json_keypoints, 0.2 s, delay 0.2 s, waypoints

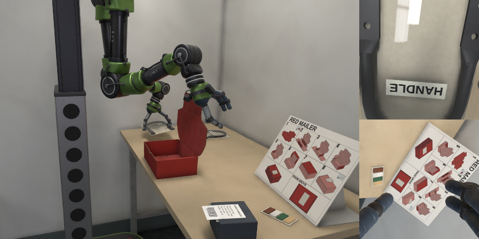R 363 -489 321, 71 0 -70, 57 58 58, 65, tips 0 -42 145, 12 40 147, -12 41 147. L 374 332 71, 14 -9 -99, -99 -5 -14, 126, tips 0 83 140, 12 -85 139, -12 -86 139. Base. Camera -141 -1392 553, 35 91 -24, 94 -35 2
{"right": {"points": [277.4, -489.5, 405.3, 338.4, -513.9, 296.2, 387.3, -464.6, 345.9], "thumb": [0.0, -41.7, 145.5], "index": [11.5, 40.5, 146.5], "middle": [-11.5, 41.0, 146.7]}, "left": {"points": [356.8, 342.5, 189.0, 301.9, 328.6, 60.4, 446.4, 335.6, 80.9], "thumb": [0.0, 82.6, 140.3], "index": [11.5, -85.3, 139.5], "middle": [-11.5, -85.8, 139.2]}, "base": [0.0, 0.0, 0.000]}

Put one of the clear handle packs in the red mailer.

{"right": {"points": [277.3, -490.1, 406.0, 338.2, -513.7, 296.8, 386.7, -464.6, 346.1], "thumb": [0.0, -41.2, 145.5], "index": [11.5, 40.3, 146.6], "middle": [-11.5, 41.9, 147.5]}, "left": {"points": [292.9, 297.8, 235.8, 254.5, 286.7, 101.1, 395.2, 286.5, 140.2], "thumb": [0.0, 47.3, 149.7], "index": [11.5, -56.1, 149.2], "middle": [-11.5, -56.2, 149.0]}, "base": [-0.2, -0.2, -0.001]}
